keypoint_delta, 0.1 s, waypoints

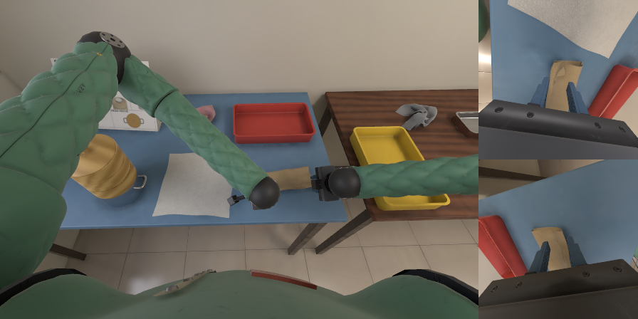R 278 698 372, -5 89 46, 9 46 -88, 34. L 51 697 345, -5 88 47, -9 -47 88, 35. Base. Head 0 55. Camera 753, 0 82 57, 100 0 0

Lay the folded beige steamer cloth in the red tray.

R499485503503512487503504484 L500485503500511485500504481 B500499500 E504500
